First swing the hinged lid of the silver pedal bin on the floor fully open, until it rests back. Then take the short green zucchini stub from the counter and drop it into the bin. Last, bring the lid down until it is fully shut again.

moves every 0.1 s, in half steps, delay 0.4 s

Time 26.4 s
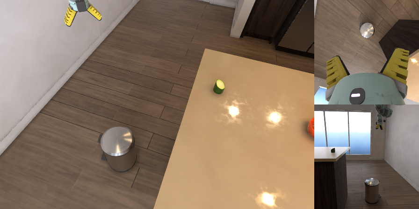C553 R427610440500600500590500544087e421563480

hold
R497502499498498501500
R493504497494494502495
R485508495487488501500e499516520
R480512494481482503494e498526527
R473514491476476503500e499530536
R471514488474474507497e502530537
R468512487474472507500e504530536
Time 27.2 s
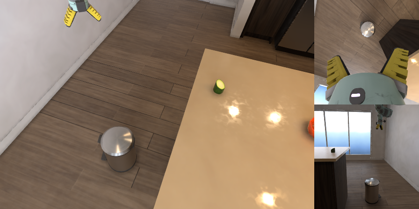C553 R426610440499600497588502547084e421563480

R468512487475472509496e505530530
R468512487475472509500e506528532
R469514489476470511497e507530529
R469512489477470512500e507524529
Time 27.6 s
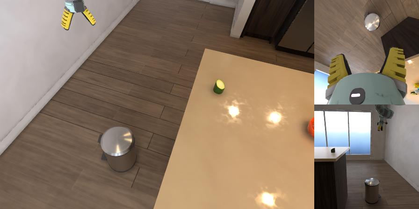C553 R421613437498598479578515561078e421570488

R469510489475470513496e503518527
R467508490476470515500e502514525
R467508490478470514496
R470506491478470514500
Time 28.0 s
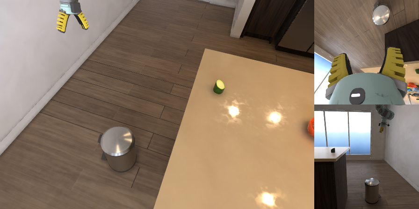C553 R415616435499594465565528571073e422574492

R473506491476472515496
R472506494477474517500
R473506491477472517496
R473504491477472517500
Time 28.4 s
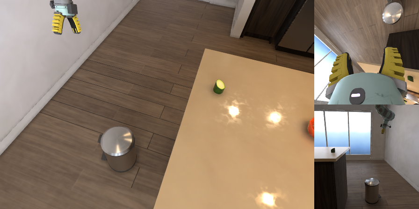C553 R409617432500587450546544577067e422578497

R474506493476472518497
R477504493477474517500
R478506495479476516500
R481502493481480515500
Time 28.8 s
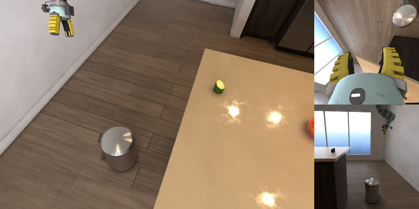C553 R403618431502578438526560576062e422581499

R488502496486486511500
R493500497493492507500
hold
hold
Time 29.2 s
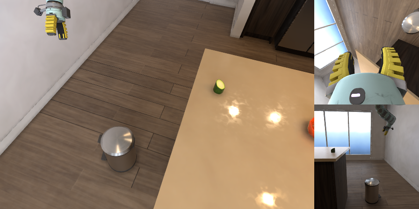C553 R398620429507567426504574567060e421587499

R500500500500500500500
hold
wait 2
R500504500
R500510500e498508501
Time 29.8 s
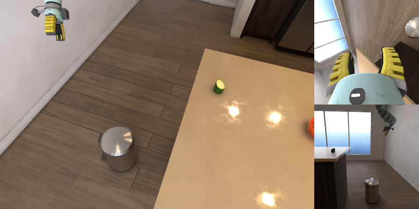C553 R397620429507564424499576565060e421588499

R500518500e498518501
R500526500e498526501
R500530500e500532500
R500538500e500538500
R500544500e500544500
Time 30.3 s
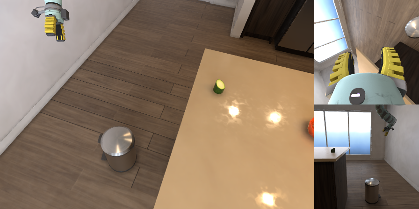C553 R397621429508564424499576565060e421588499

R500550500e502548499
R500554500e503550498
R498552501e502548499
R500550500e500546500
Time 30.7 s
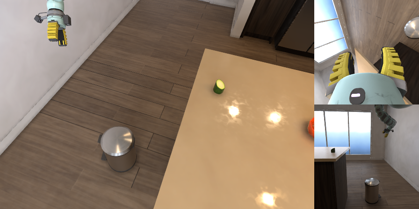C553 R397629429507565424499576565060e421597499

R500544500e500544500
R500542500e500544500
R498542501e500544500
R500544500e500544500
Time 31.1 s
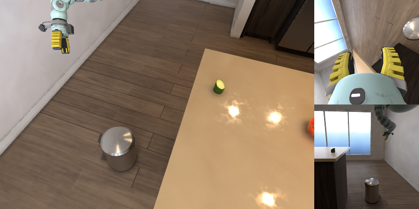C553 R397640429508564424499576565060e421607499

R500544500e500544500
R500546500e500544500
R500544500e500544500
R500542500e500542500
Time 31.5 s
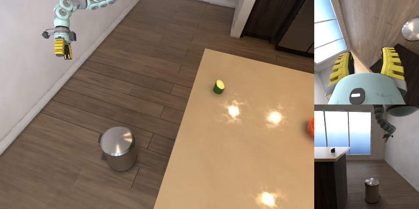C553 R397648429507565424499576565060e421616499

R500540500e500542500
R500542500e500542500
R500542500e500542500
R500542500e500542500
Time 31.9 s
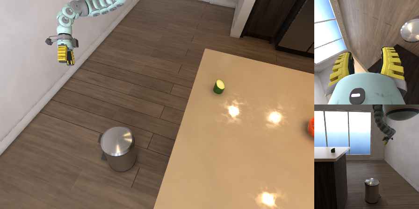C553 R397656429507564424499576565060e421622499

R500542500e500542500
R500544500e500544500
R500544500e500544500
R500544500e500544500
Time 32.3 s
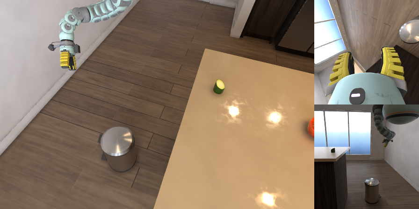C553 R397665429507564424499576565060e421631499

R500542500e500542500
R500542500e500542500
R500542500e500542500
R500542500e500542500
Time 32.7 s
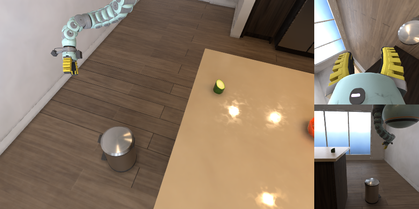C553 R397673429507565424499576565060e421640499

R500540500e500540500
R500540500e500540500
R500540500e500540500
R500540500e500540500
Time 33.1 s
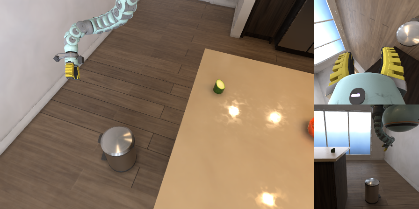C553 R397683429507564424499576565060e421650499

R500538500e498540501
R500544500e500544500
R500544500e500546500
R500546500e500546500
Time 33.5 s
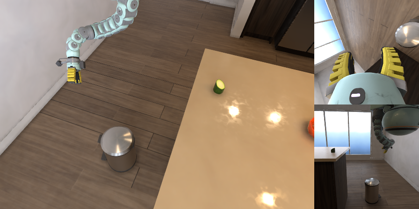C553 R397690429507564424499576565060e421656499

R500546500e500546500
R500546500e500546500
R500544500e500544500
R500544500e500544500
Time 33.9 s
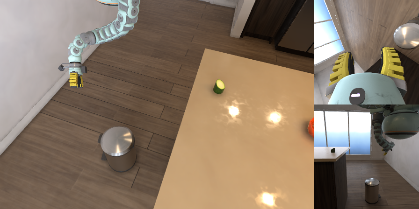C553 R397699429507564424499576565060e421665499

R500544500e500544500
R500542500e498544501
R500540500e498542501
R500534500e498540501
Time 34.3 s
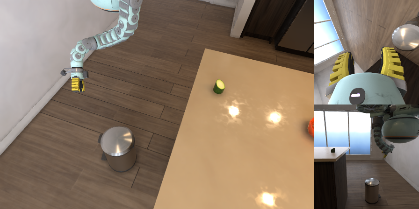C553 R397708429507564424499576565060e421674499

R500526500e498530501
R500520500e498522501
R500512500
R500506500
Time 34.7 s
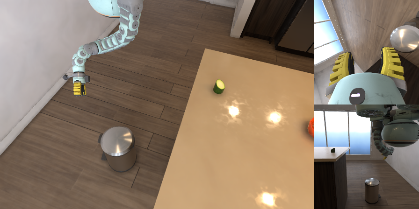C553 R397716429508564424499576565060e421683499

hold
hold
hold
hold
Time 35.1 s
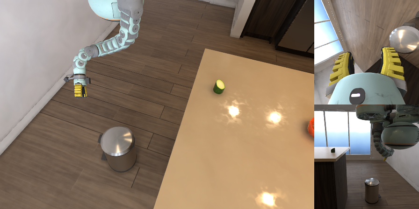C553 R397719429507565424499576565060e421688499

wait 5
R500502500
R500506500
R500512500e500512500
R500518500e500520500
R500524500e498528501
R500530500e500532500
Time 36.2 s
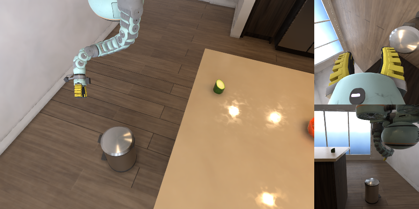C553 R397719429507564424499576565060e421688499

R500540500e500540500
R500546500e500544500
R500552500e502550499
R500558500e503552498
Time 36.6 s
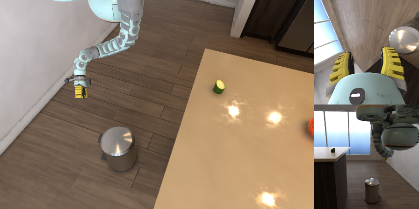C553 R397723429507565424499576565060e421691499

R498552501e502548499
R500546500e500544500
R500542500e500544500
R500546500e500544500
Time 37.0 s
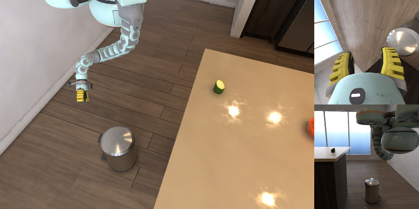C553 R397732429508565424499576565060e421700499

R500544500e500542500
R500540500e500540500
R500538500e500540500
R500540500e500540500
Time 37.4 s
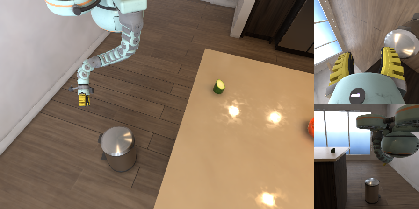C553 R397742429508564424499576565060e421709499

R500540500e500542500
R500540500e500542500
R500542500e498542501
R500546500e500544500
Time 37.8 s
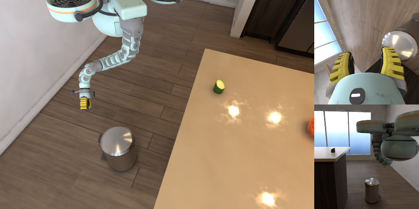C553 R397750429507564424499576565060e421718499

R500546500e500546500
R498546501e500546500
R500546500e500546500
R500544500e500544500
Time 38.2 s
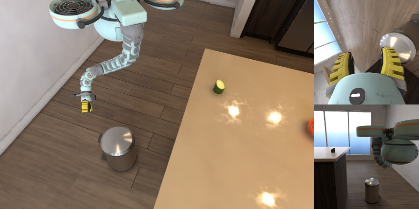C553 R397759429507564424499576565060e421726499

R500542500e500544500
R500542500e500544500
R500546500e500546500
R500548500e500546500
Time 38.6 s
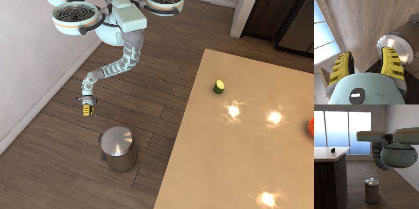C553 R397768429507564424499576565060e421735499

R500546500e500546500
R500544500e500544500
R500542500e500544500
R500544500e500544500
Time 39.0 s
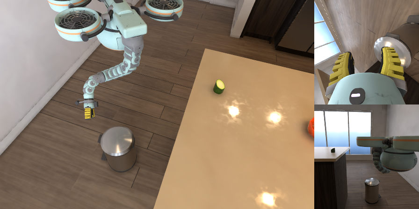C553 R397777429507564424499576565060e421744499

R500544500e500544500
R500544500e500544500
R500542500e500544500
R500544500e500544500
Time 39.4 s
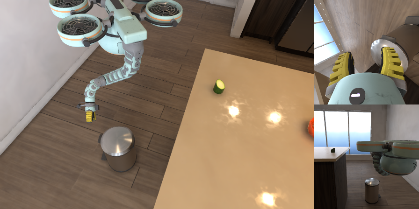C553 R397787429507564424499576565060e421755499

R500546500e500544500
R500546500e500544500
R500544500e500544500
R500542500e500542500
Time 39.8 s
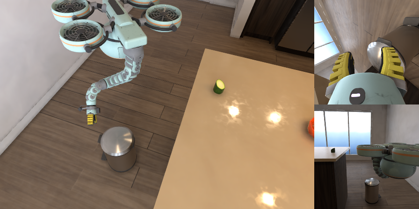C553 R397795429507564424499576565060e421762499

R500542500e501542502
R500540500e498542501
R500534500e498540504
R500526500e497532502
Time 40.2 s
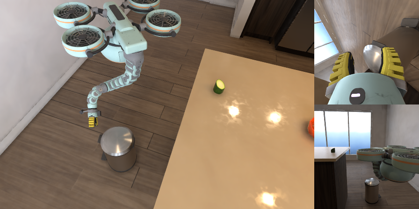C553 R397804429507564424499576565060e421771498

R500518500e498522501
R500512500
hold
hold
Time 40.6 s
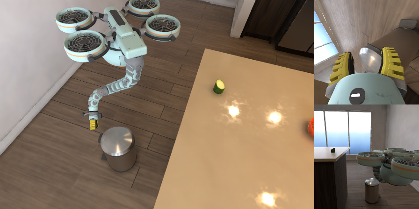C553 R397812429507564424499576565060e421779499

hold
R503514493
R506528487
R511546476
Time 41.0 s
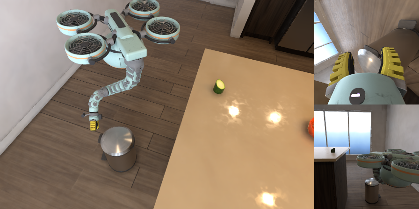C553 R397814429507564424499576565060e421782499

R513554468
R517554463
R517546463
R516530466501500502500
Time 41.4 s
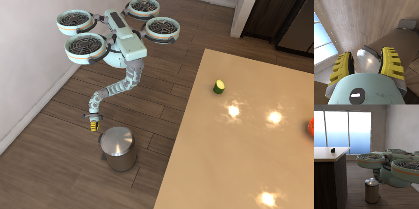C553 R398817427508565424499576565060e421783498

R513518473
R510500482499498503500
R506482491499496506497
R505460497496492512500
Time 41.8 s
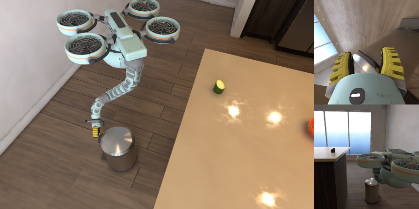C553 R401827421508564424499577564060e424788491

R507444500494488516493
R511430502491482523500
R515422502488478526494
R522416500488474529500
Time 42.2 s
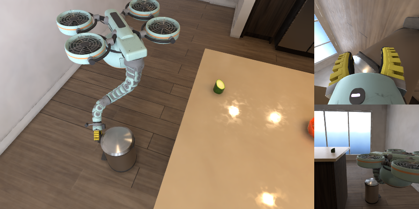C553 R403827417507564424497577564060e425789488

R525412503491474530493
R531414504491472530500
R535416503491472527494
R543420504493470526500
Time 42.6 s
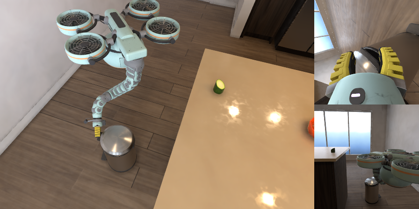C553 R405815418507561421479578559051e425785493

R547420503493468526493
R550426501495466525500
R554428499495466522493
R558432494497464521500
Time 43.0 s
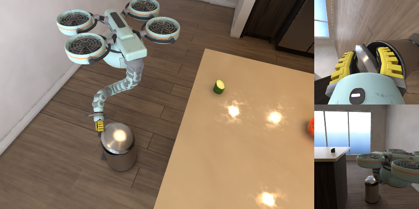C553 R411798419509558419453574548043e423779497

R562436493497462518493e480464472
R567440490499462517500
R573444489500460514496
R581452486501460513500
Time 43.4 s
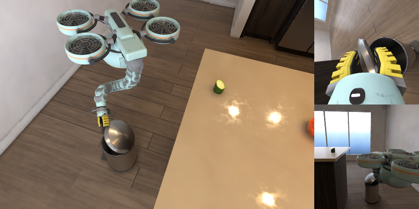C553 R421783420517557420432566532034e421772497

R587456484503460512500e489456443
R595466485506460510500e495452439
R599472484507462507500e502450437
R600480486509464506500e515460431
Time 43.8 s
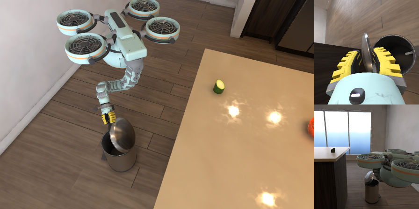C553 R435771419530560425419557513028e418766490

R596486486508468505504
R583494489508474505500
R570502491507480503500e525482451
R555506493507484503500e518478469
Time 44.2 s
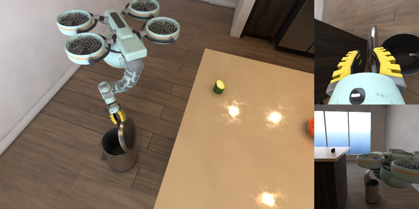C553 R453764416544565438414550492027e418757478

R539506494506488501496e514480481
R524502497
R515502498500496500500
R507500500500498500507
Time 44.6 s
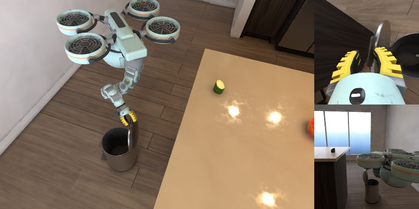C553 R470763414552570450415548478033e423752465

hold
hold
hold
hold
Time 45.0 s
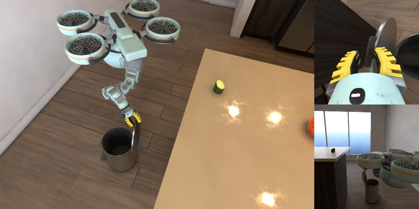C553 R476764414554571455416548474033e426750462

hold
hold
R495494503500500500536
R489486509500502500540
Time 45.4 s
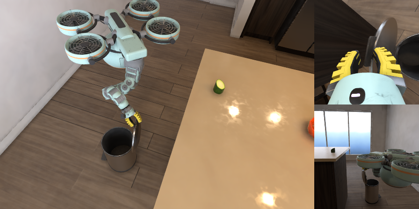C553 R476764414555571456416548474032e426750462

R479472518500502500540
R470462524500500500538
R470462524
R477472520
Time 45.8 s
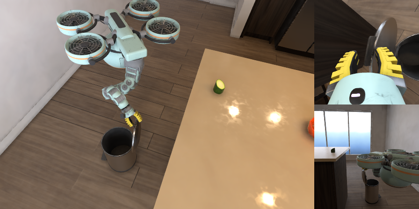C553 R476763414554571456416548474045e426750462

R489484509
R497494502
hold
hold
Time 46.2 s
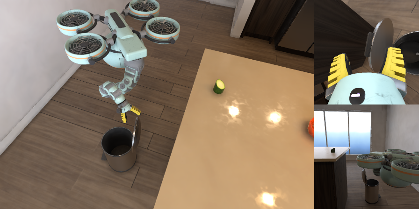C553 R470756419554571455416548474078e421746464

hold
R500498500
R500494500
R500486500e496466519
R500476500
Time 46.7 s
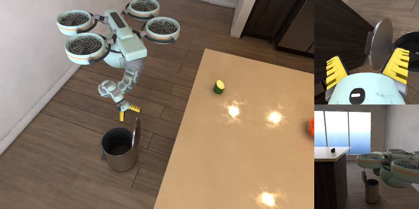C553 R470754419554571456416548474087e420744464

R500470500e495464508
R501464502e500468500
Re498474501
R500472500e500472500
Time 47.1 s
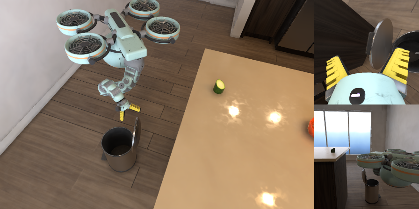C553 R470752419554571456416548474087e420742465

R500460500e501460502
R499464498e498462501
Re498486494
R500488500e501488497
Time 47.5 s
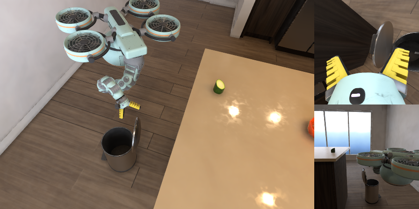C553 R470747419554571456416548474087e419735466

R500468500e501464509
R500476500e497476499
R500480500e500486500
R500468500e502470499
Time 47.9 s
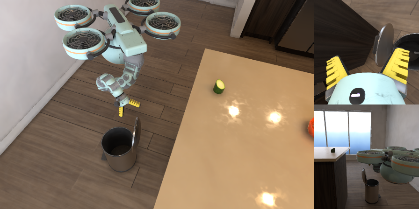C553 R469741419554571456416548474087e419730466

R500458500e501450509
R501452502e498452501
R500466500e499468498
R500472500e500476496
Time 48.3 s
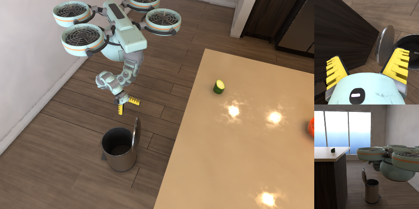C553 R469736419554571455416548474087e419725466

R500470500
Re498480501
R500474500e500470504
R500460500e500458504
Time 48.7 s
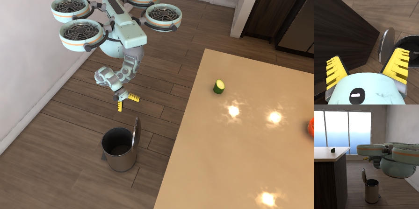C553 R470728419554571456416548474087e419717466

R500464500
Re499486498
R500476500e502476499
R500460500e501456502
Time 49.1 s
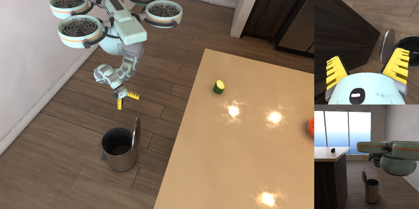C553 R470721419554571456416548474087e419709466

R500450500e499450503
R500450500e499452503
R500452500e500450500
R500468500
